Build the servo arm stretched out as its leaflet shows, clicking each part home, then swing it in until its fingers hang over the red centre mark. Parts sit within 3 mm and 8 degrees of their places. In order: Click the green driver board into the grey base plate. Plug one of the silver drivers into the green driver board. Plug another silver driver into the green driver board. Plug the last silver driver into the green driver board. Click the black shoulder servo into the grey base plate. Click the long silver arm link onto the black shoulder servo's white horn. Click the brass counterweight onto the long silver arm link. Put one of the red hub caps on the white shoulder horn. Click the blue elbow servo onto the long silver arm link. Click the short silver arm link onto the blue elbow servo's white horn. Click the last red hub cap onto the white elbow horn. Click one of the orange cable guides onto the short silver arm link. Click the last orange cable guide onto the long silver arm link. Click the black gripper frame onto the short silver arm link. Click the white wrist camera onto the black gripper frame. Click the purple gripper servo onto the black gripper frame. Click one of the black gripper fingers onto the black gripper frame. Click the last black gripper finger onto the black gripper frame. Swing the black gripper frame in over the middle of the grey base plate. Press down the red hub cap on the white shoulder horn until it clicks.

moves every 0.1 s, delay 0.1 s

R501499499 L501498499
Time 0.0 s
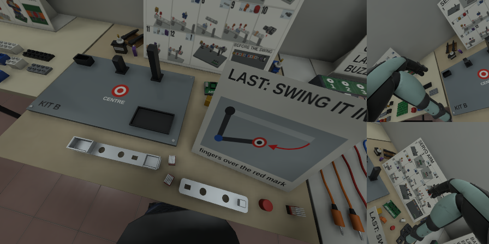C562 R535486293500600500489500599081t513490603i518589604m503589605e599483260 L430498291500600500511500401080t513510603i518411604m503410605e385501237 E494536

L500499499
R500500499e501499502 L500500499e499500500
Re503496502 Le498497498
Re504494501 L501499499e497494496
R501500499e505492500 Le496492494
Re506491500 Le496490493
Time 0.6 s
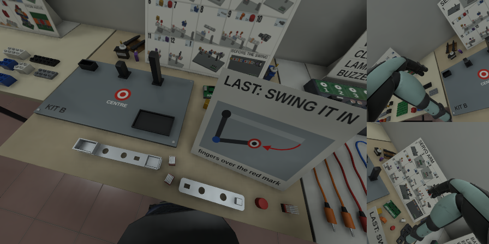C561 R534491295500600500489500599081t513490603i518589604m503589605e600486262 L430502294500600500512500401080t513510603i518411604m503410605e383503238 E494536

Re507489499 Le496488491
Re507488498 L500500499e496487491
Re506486497 Le496486490
Re506486497 Le496485490
Re506486496 Le497484490
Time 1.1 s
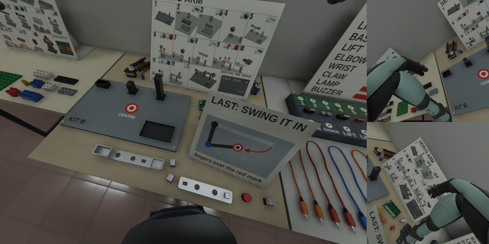C557 R533507304500600500488500599081t513490603i518589604m503589605e603494269 L429518302500600500512500401080t513510603i518411604m503410605e380512240 E494536

R501499499e505486496 L501499499e498484491
Re504486496 L501498499e498485492
R500498499e504486497 Le499485493
R500498499e503489498 Le499488495
Re502491498 L500498499e499491496
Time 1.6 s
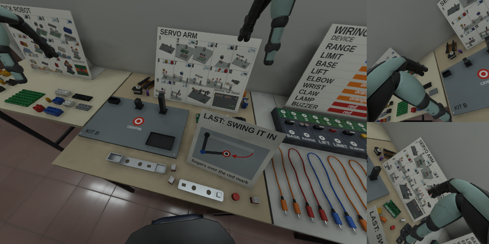C552 R532523313500600500488500599081t513490603i518589604m503589605e605502275 L428534311500600500512500401080t513510603i518411604m503410605e378519243 E494536

L500498499e500494498
R501497499 L501497499e501495500
hold
hold
hold
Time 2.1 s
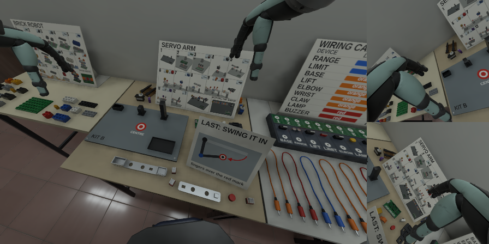C551 R532529317500600500488500599081t513490603i518589604m503589605e605505278 L427540314500600500512500401080t513510603i518411604m503410605e377521245 E494536

hold
hold
hold
R500498499 B501505500
B504513501
B508523503
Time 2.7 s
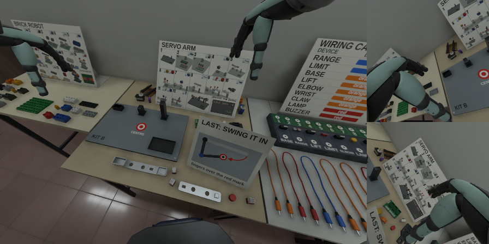C551 R532528317500600500488500599081t513490603i518589604m503589605e605505278 L427539314500600500512500401080t513510603i518411604m503410605e376521245 E494536

B511533504
B514541504
B516549505
B518554506
B519558506
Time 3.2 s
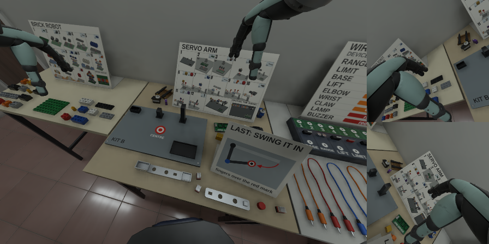C551 R531528317500600500488500599081t513490603i518589604m503589605e608504277 L427540314500600500512500401080t513510603i518411604m503410605e380521244 E494536

B520561506
B520562507
B520562507
B519559506
B517554506
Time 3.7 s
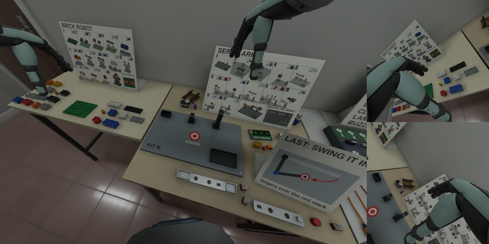C551 R532528317500600500488500599081t513490603i518589604m503589605e609505276 L427540314500600500512500401080t513510603i518411604m503410605e381521244 E494536

B516548505
B514541504
B511533504
B507523503
B504513501
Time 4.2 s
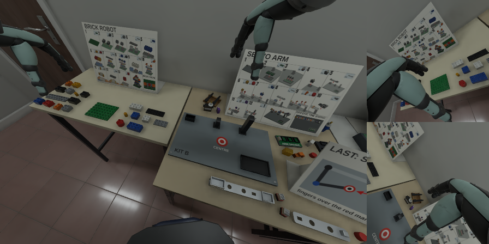C551 R532528317500600500488500599081t513490603i518589604m503589605e608505276 L428540314500600500512500401080t513510603i518411604m503410605e380521244 E494536

hold
hold
hold
hold
hold
